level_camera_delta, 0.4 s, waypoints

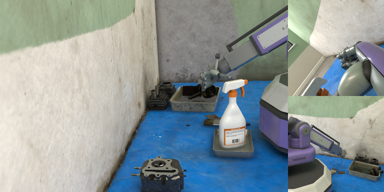R 280 333 1338, 33 -3 -94, -94 -2 -33, 93, tips 15 -10 122, 21 103 119, 4 105 123, -13 105 120, -28 101 99. Camera 591, -2 28 96, 100 7 0

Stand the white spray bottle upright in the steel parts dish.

done
